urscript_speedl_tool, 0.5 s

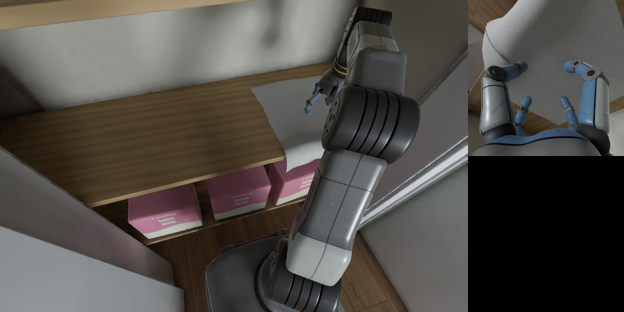R 259 432 470, -1 100 7, -28 -7 96, 76, tips 0 -45 123, 44 0 123, 0 44 123, -45 0 123. Camera 1338, 0 82 57, 100 0 0

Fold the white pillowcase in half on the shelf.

speedl(in_tool([0.015, 0.132, 0.084, 0.14, 0.00, 0.00]), a=5)
rq_move(101)
set_thumb([0.000, 0.000, 0.000])
set_index([0.000, 0.000, 0.000])
set_middle([0.000, 0.000, 0.000])
set_ring([0.000, 0.000, 0.000])
